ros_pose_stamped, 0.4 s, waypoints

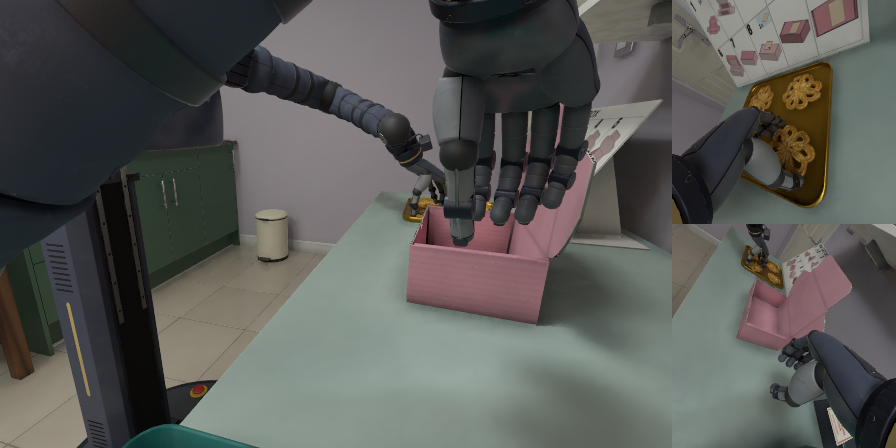R 540 -252 953, 4 8 -100, 43 90 9, 36, tips 15 21 124, 22 72 126, 4 72 125, -12 73 122, -28 75 109. L 537 340 818, 1 0 -100, -84 -54 -1, 85, tips 15 1 124, 21 -102 125, 4 -97 125, -13 -95 122, -27 -92 108. Base. Camera 496 -507 1011, -22 94 -27, 97 24 1
right_pose: {position: {x: 0.5397, y: -0.2523, z: 0.9527}, orientation: {x: 0.219, y: 0.975, z: 0.044, w: 0.009}}
right_gripper: {position: 0.0360}
right_thumb: {thumb_x: 0.0148, thumb_y: 0.0212, thumb_z: 0.1244}
right_index: {index_x: 0.0215, index_y: 0.0724, index_z: 0.1257}
right_middle: {middle_x: 0.0040, middle_y: 0.0720, middle_z: 0.1249}
right_ring: {ring_x: -0.0125, ring_y: 0.0732, ring_z: 0.1217}
right_little: {little_x: -0.0278, little_y: 0.0747, little_z: 0.1093}
left_pose: {position: {x: 0.5369, y: 0.3401, z: 0.8177}, orientation: {x: -0.879, y: 0.477, z: -0.005, w: 0.004}}
left_gripper: {position: 0.0850}
left_thumb: {thumb_x: 0.0151, thumb_y: 0.0007, thumb_z: 0.1241}
left_index: {index_x: 0.0207, index_y: -0.1015, index_z: 0.1254}
left_middle: {middle_x: 0.0036, middle_y: -0.0971, middle_z: 0.1249}
left_ring: {ring_x: -0.0126, ring_y: -0.0946, ring_z: 0.1217}
left_little: {little_x: -0.0272, little_y: -0.0923, little_z: 0.1080}
base: {forward: 0.0000, left: 0.0000, turn_left: 0.000}

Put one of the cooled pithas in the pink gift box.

right_pose: {position: {x: 0.5400, y: -0.2518, z: 0.9526}, orientation: {x: 0.219, y: 0.975, z: 0.044, w: 0.009}}
right_gripper: {position: 0.0362}
right_thumb: {thumb_x: 0.0148, thumb_y: 0.0212, thumb_z: 0.1245}
right_index: {index_x: 0.0215, index_y: 0.0725, index_z: 0.1257}
right_middle: {middle_x: 0.0040, middle_y: 0.0715, middle_z: 0.1249}
right_ring: {ring_x: -0.0124, ring_y: 0.0726, ring_z: 0.1217}
right_little: {little_x: -0.0278, little_y: 0.0749, little_z: 0.1093}
left_pose: {position: {x: 0.5376, y: 0.3413, z: 0.8202}, orientation: {x: -0.879, y: 0.477, z: -0.005, w: 0.005}}
left_gripper: {position: 0.0680}
left_thumb: {thumb_x: 0.0151, thumb_y: -0.0069, thumb_z: 0.1251}
left_index: {index_x: 0.0207, index_y: -0.1000, index_z: 0.1262}
left_middle: {middle_x: 0.0037, middle_y: -0.0936, middle_z: 0.1250}
left_ring: {ring_x: -0.0125, ring_y: -0.0940, ring_z: 0.1217}
left_little: {little_x: -0.0274, little_y: -0.0943, little_z: 0.1067}
base: {forward: 0.0002, left: 0.0000, turn_left: 0.000}
